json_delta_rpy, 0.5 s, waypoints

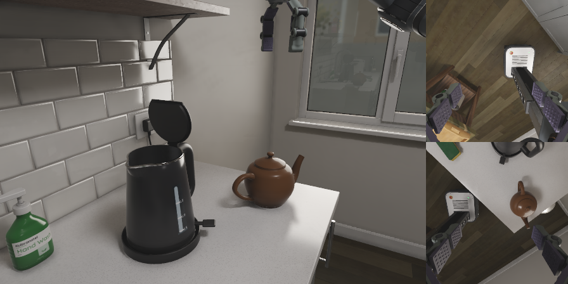R 349 -494 415, 0 0 -100, 0 -100 0, 106. L 307 302 414, 0 0 -100, 0 -100 0, 106. Camera 624 42 428, -24 -92 -32, -97 25 -1

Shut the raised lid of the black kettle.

{"right": {"position": {"x": 63.9, "y": -38.3, "z": -42.0}, "rotation": {"roll": -1.2, "pitch": -8.3, "yaw": -8.8}, "grip": 0.48}, "left": {"position": {"x": 0.0, "y": -0.2, "z": -0.2}}}
